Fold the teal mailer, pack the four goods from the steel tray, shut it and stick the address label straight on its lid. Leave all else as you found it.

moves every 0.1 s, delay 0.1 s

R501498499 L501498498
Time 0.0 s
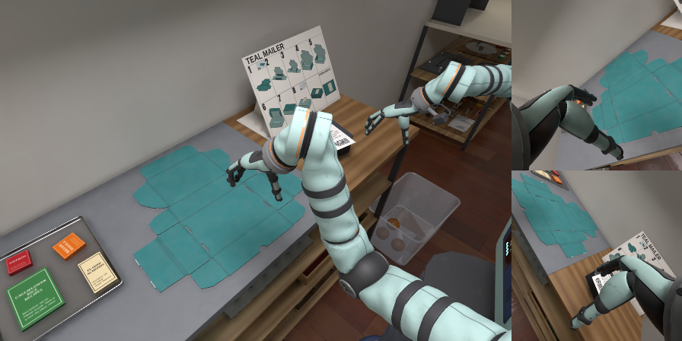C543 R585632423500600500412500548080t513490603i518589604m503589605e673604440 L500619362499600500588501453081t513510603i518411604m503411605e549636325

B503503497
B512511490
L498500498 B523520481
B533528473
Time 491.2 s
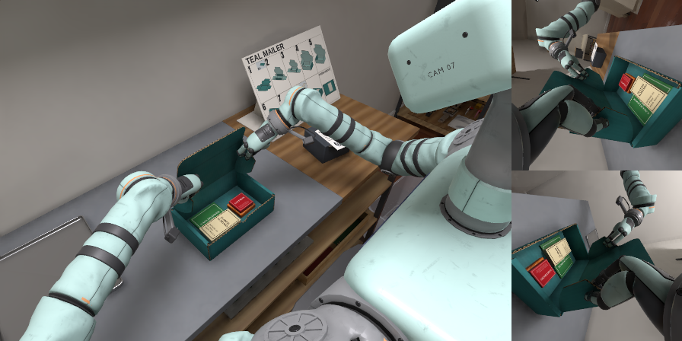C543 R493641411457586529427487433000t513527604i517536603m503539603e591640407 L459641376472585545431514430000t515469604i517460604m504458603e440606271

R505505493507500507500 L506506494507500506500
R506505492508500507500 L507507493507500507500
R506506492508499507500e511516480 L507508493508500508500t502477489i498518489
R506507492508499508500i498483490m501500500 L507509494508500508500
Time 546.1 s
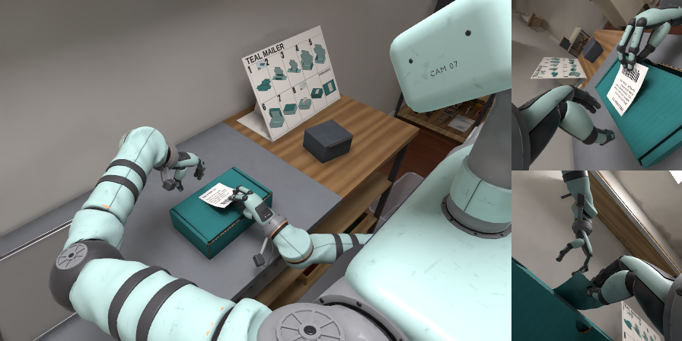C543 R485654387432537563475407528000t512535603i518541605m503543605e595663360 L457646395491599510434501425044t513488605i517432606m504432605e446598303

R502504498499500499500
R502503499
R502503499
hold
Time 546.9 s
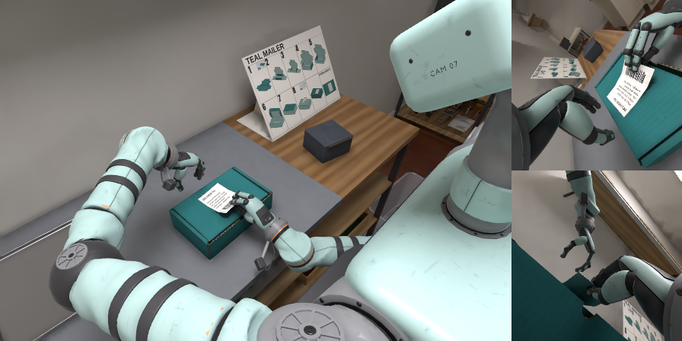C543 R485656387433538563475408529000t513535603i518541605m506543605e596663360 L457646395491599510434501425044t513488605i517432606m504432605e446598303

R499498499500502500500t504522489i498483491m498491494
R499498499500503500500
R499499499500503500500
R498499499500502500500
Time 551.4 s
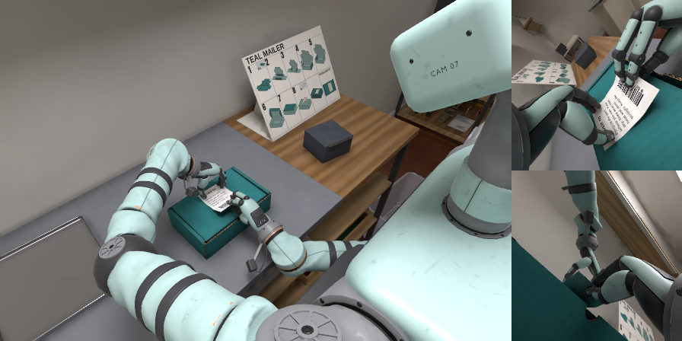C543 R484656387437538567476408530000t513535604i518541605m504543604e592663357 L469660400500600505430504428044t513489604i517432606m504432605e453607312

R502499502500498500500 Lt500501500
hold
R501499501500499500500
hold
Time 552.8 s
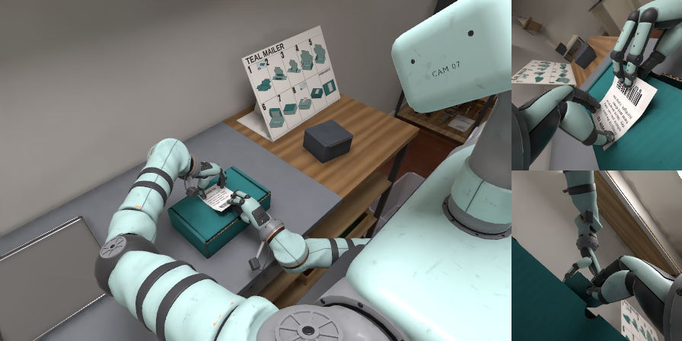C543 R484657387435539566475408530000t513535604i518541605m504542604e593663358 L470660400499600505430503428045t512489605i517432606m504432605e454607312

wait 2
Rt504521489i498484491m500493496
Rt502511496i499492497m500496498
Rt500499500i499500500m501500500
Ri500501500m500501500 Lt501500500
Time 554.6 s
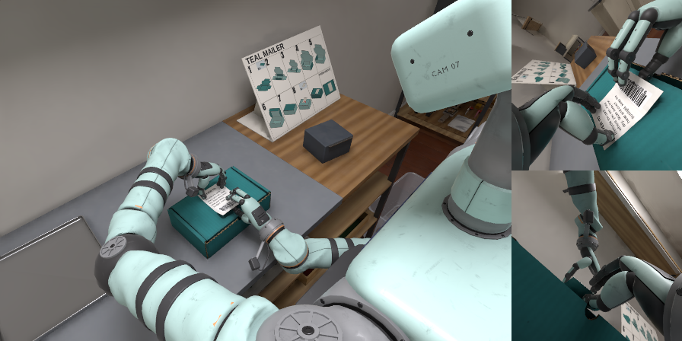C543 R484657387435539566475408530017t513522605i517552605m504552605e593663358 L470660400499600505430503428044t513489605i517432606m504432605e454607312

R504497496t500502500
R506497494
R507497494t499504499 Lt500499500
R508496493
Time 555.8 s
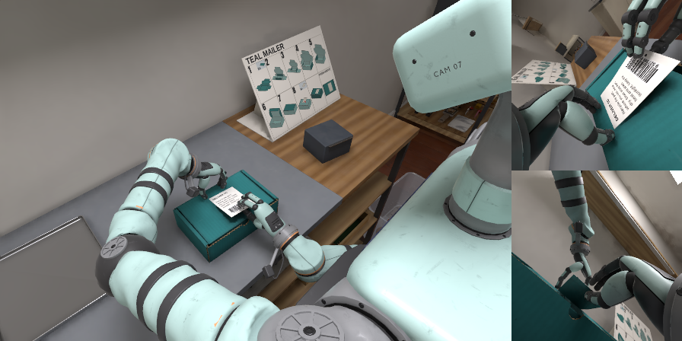C543 R492654381435539566475408530010t512529604i517552605m504552605e601663354 L470660400499600505431503428043t514488604i518433606m504432605e454607312

R507496498t500498500 Lt495502500
R505496498 Li499500500
Rt500498501
R500499500t500498501
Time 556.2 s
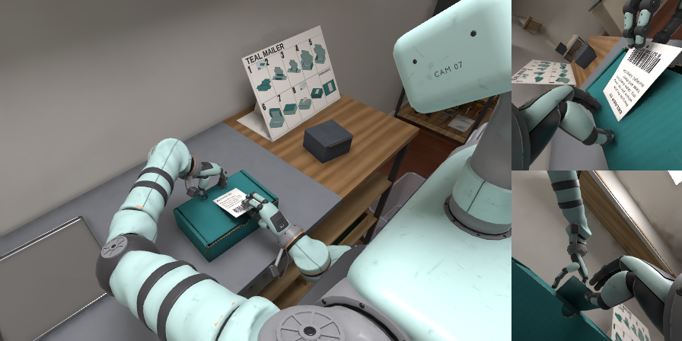C543 R494653380435539566475408530012t512527604i517552605m504552605e603663353 L470660400499600505431503428044t513489604i518433605m504432605e454607312

Rt501498501
hold
hold
Lt494502501
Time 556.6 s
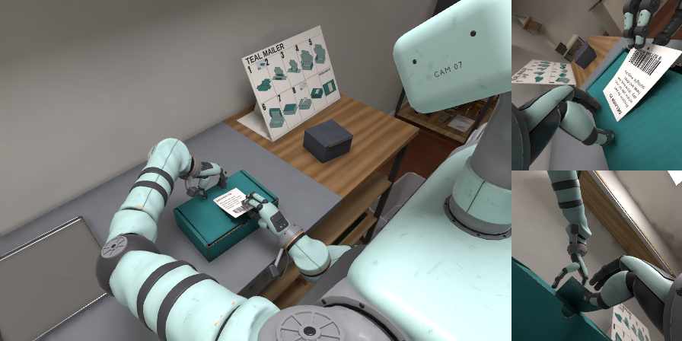C543 R494653380435539566475408530014t513525605i517552605m504552605e603663353 L470660400499600505431503428044t513489604i517433605m504432605e454607312

R500499500
hold
R499499500
Lt494503499
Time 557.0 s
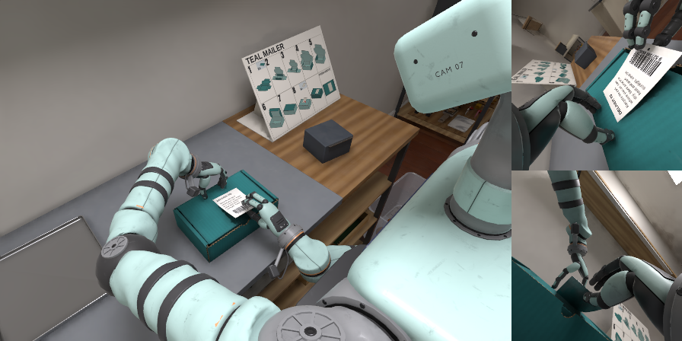C543 R494653380435539566475408530014t513525605i517552605m504552605e602663353 L470660400499600505431503428044t512489605i517433605m504432605e454607312

Rt500501499 L499502500
Ri500496500m500496500
Rt500501500i500495500m500495500 Lt496502499
Rt500499500i500495500m500494500
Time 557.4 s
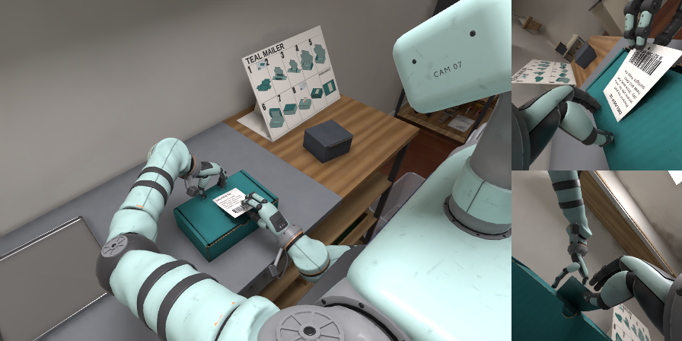C543 R494653380435539566475408530011t513526604i517549606m504549606e602663353 L470660400499600505431503428045t511490604i517433605m504432605e454607312

Ri500494500m500494500 Lt498501500
Ri500494500m500494500
Rt500503500i500498499m500499499
Rt501512497i500494497m500498498 L500502499t499500500
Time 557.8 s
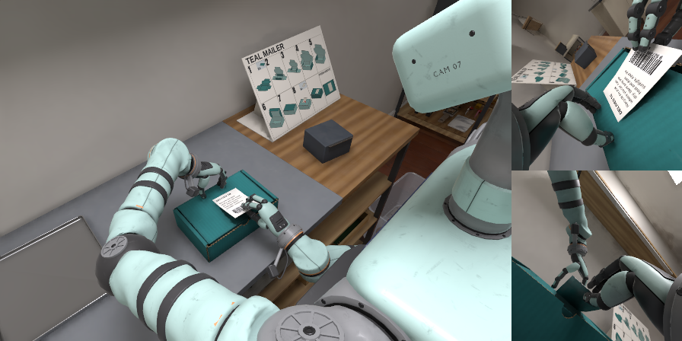C543 R494653380435539566475408530005t513525604i517544606m504543606e602663353 L470660400499600505431503428045t511490604i517433605m504432605e454607312

Rt502521493i499489493m500496496
Rt503523490i499488492m500494496
Rt502520491i499488492 Lt500501500
Rt502520491i499485491m501492497 Lt501500500
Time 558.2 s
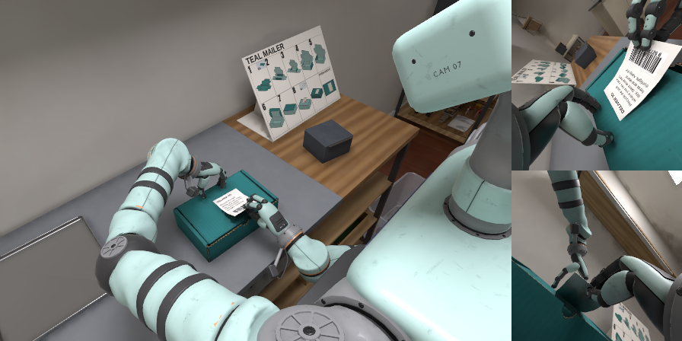C543 R494653380435539566475408530000t513534602i518541604m503542603e602663353 L470660400499600505431503428044t511489604i517433605m504432605e454607312

Rt502518492
Ri498485492
hold
Rt502519491
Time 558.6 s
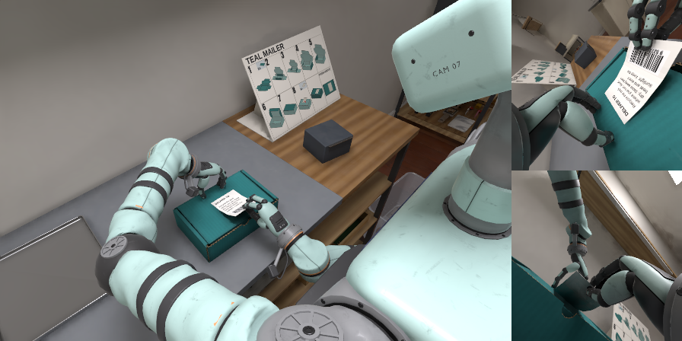C543 R494653380435539566475408530000t514534603i518541604m504541604e602663353 L470660400499600505431503428044t511489604i517433605m504432605e454607312

Lt501500501
Lt502500501
hold
hold
hold
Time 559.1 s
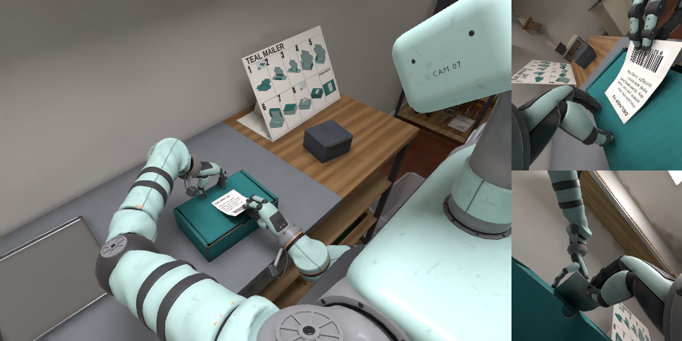C543 R494653380435539566475408530000t514534603i518541604m504541604e602663353 L470660400499600505430503428044t512489605i517433605m504432605e454607312

R500496501 Lt502500500
R499494502
R498493503 Lt503500500
R497493503
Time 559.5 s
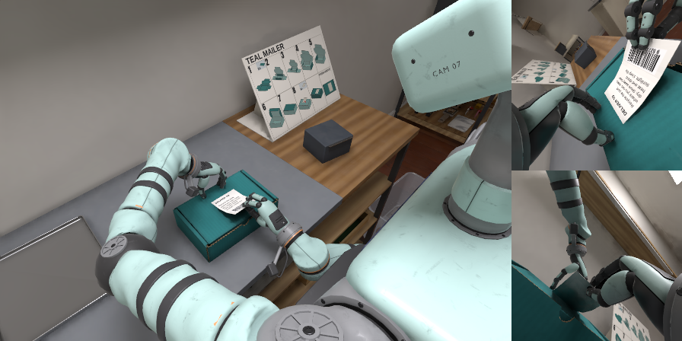C543 R493651381435539566475408530000t514534603i518541604m504541604e602663354 L469660400499600505430503428044t512489605i517433605m504432605e454607312

R497492503
R497491503 Lt503499500
R497490503m500492495 L500498499
R496490503 L500494499
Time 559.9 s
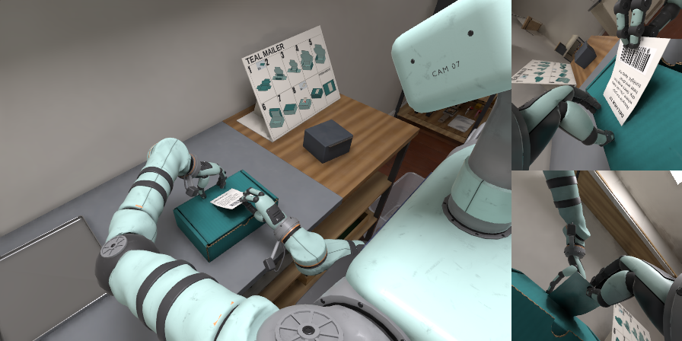C543 R492648383435539566475408530000t514534603i518541604m503541604e600663354 L469660400499600505430503428044t513489604i517433605m504432605e454607312

R496491503 L500489499
R496490503 L499487498t499500500
R496489503 L499487497
R495489503 L498487497501501501500
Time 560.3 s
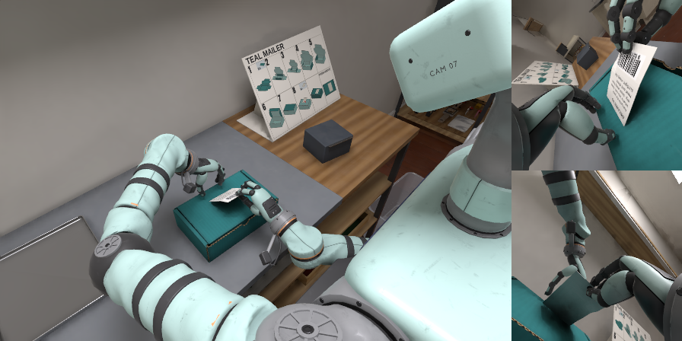C543 R489644384435539566475408530000t514534603i518541604m502540604e597663355 L469656400499600506431504428043t514489604i517433605m504432605e452605311

R495489503 L497487497501501502500
R495490503 L496487497501501502500
R495492503 L494488496502501502500
R496494503t501518492 L492488495502501502500
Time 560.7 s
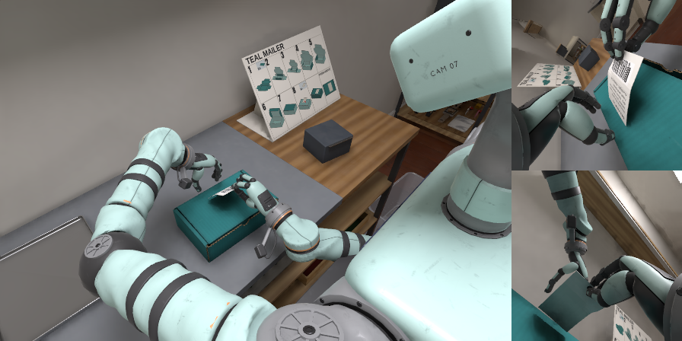C543 R487640386435539566475408530000t514534603i518541604m502540604e594663355 L466650399496600508429503429043t513488604i517433605m504432605e450602309

R496496503 L491489494501501502500
R495497504 L491490495501502502500
R494497505 L491491495501501502500
R494498505 L491491495501501502500
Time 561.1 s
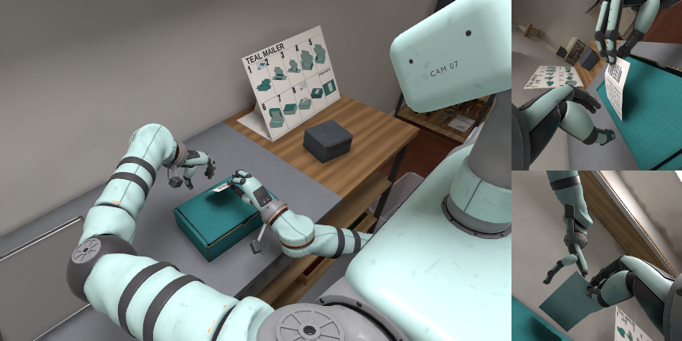C543 R484639388435539566475408530000t514533603i518541604m502540604e591663356 L462647397494599510428502431043t513488604i517433605m504432605e448600306

R495498504m502492495 L491492495501501502500
R496498503 L492494495
R498499502 L496496497
Rm498493496
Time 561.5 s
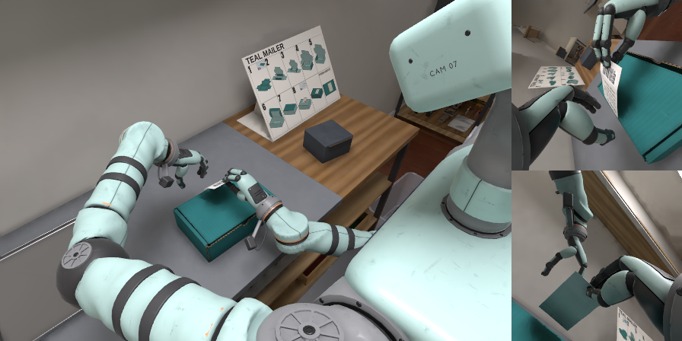C543 R482639389435539566475408530000t514533603i518541604m507540604e589662357 L458644395492599511427502431043t513488604i517433605m504432605e447599304

hold
hold
hold
Rm501492495
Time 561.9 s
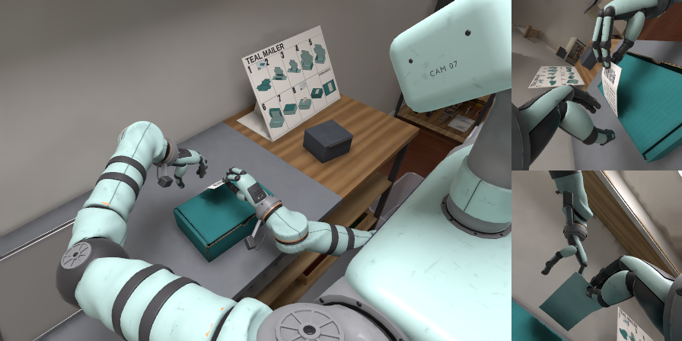C543 R482639390435539566475408530000t513533603i518541604m503541604e589662357 L458644395492599511427502431043t513488604i517433605m504432605e447599304

L502499500
R502498499
hold
hold
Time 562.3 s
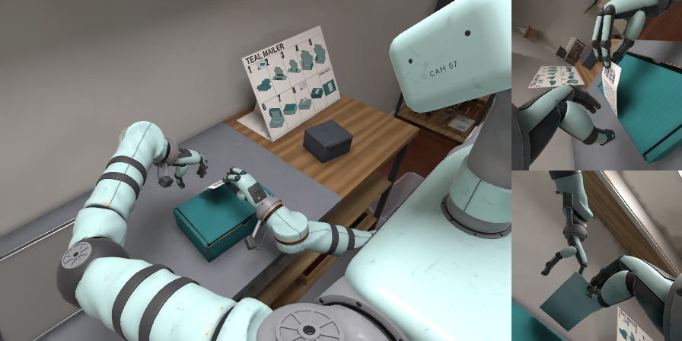C543 R482639389435539566475408530000t513533603i518541604m503540604e589662357 L458644395492599511427502431043t513488604i517433605m504432605e447599305

hold
R501501499 Lt499495500i500505500m500505500
R502502499 Lm500510500
R502503499 Li500505500m500505500
R502503498 Lt500496500i500506500m500505500
